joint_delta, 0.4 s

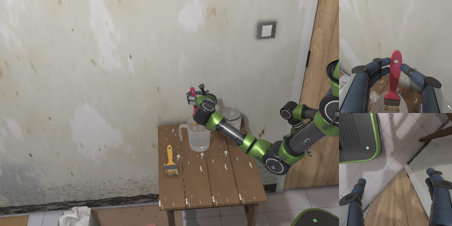R joints 0 0 74 0 -114 0, 363 -221 629, 0 0 -100, 100 0 0, 126, tips 0 -75 146, 12 74 147, -12 74 147. L joints 6 20 88 70 -73 34, 758 130 1024, 90 -33 -29, -34 -94 0, 19, tips 0 19 144, 12 -17 146, -12 -18 146. Torso joints 618. Camera -145 1138 2058, 56 -52 -64, -73 -68 -9

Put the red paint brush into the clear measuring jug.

L501487383530533389485t500477490i500518493m500522490
